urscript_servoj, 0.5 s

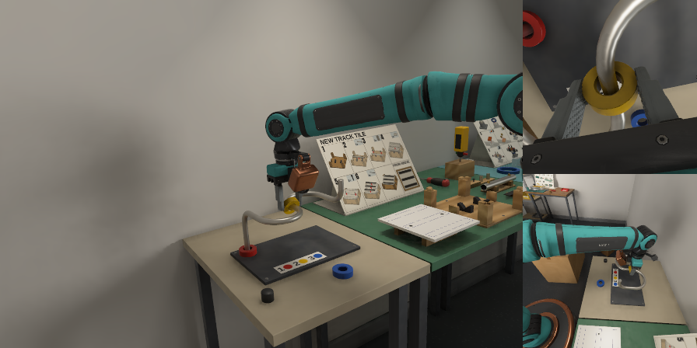R joints 4 8 91 0 80 -154, 740 -46 150, 0 0 -100, -50 -87 -1, 50. Camera 251 832 501, 53 -81 -25, -84 -53 -9
servoj([0.0687, 0.1410, 1.5943, 0.0037, 1.3983, -2.6902])
rq_move(139)

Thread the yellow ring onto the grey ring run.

servoj([0.0150, 0.0586, 1.6938, 0.0049, 1.3872, -2.0675])
rq_move(146)
